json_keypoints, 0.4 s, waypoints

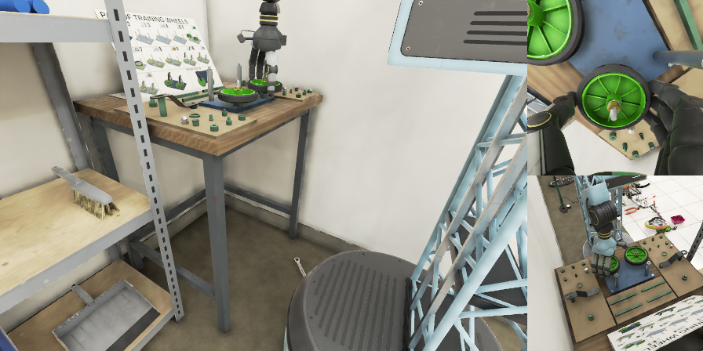R 594 -252 865, 5 -3 -100, 70 -71 6, 120, tips 0 -74 176, 30 63 179, 0 69 178, -30 63 178. Base. Camera 146 586 1012, 40 -78 -49, -88 -48 3
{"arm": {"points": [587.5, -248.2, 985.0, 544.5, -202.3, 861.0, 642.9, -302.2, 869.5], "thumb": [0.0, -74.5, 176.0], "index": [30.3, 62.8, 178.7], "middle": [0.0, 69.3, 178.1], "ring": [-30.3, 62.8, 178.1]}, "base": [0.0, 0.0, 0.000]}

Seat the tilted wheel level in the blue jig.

{"arm": {"points": [595.7, -252.8, 985.3, 550.1, -209.0, 865.4, 640.9, -296.4, 865.2], "thumb": [0.0, -59.8, 177.7], "index": [30.3, 58.4, 179.1], "middle": [0.0, 58.1, 178.5], "ring": [-30.3, 52.9, 178.3]}}
